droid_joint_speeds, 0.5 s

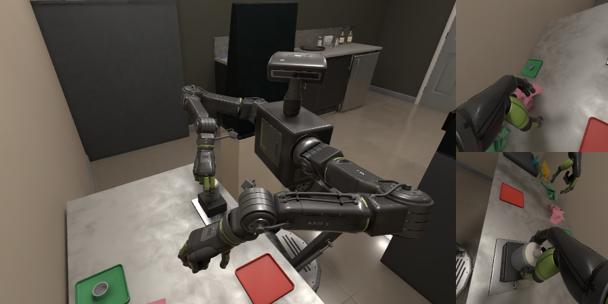R joints 103 27 -93 118 -93 53 -155, 363 52 934, 0 0 -100, 33 94 0, 52, tips 16 12 125, 24 80 125, 6 79 125, -10 43 56, -22 42 51. L joints -24 107 33 99 113 -59 -10, 468 387 999, 0 -1 -100, -89 45 0, 56, tips 15 -11 124, 24 -82 126, 6 -82 125, -10 -40 66, -21 -39 60. Torso joints 317. Base. Camera 542 741 1523, -29 -80 -53, -94 34 -1

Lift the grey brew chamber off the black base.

[0.01, 0.01, 0.04, -0.02, 0.09, 0.02, -0.10, 0.61, 0.000, 0.000, 0.000, 0.000, 0.000, 0.000, 0.000, 0.000, 0.000, 0.000, 0.000, 0.000, 0.000, 0.000, 0.000, 0.00, 0.00, 0.00, 0.00, 0.00, 0.00, 0.00, 0.41, 0.000, 0.000, 0.000, 0.000, 0.000, 0.000, 0.000, 0.000, 0.000, 0.000, 0.000, 0.000, 0.000, 0.000, 0.000, 0.000, 0.000, 0.000, 0.000]
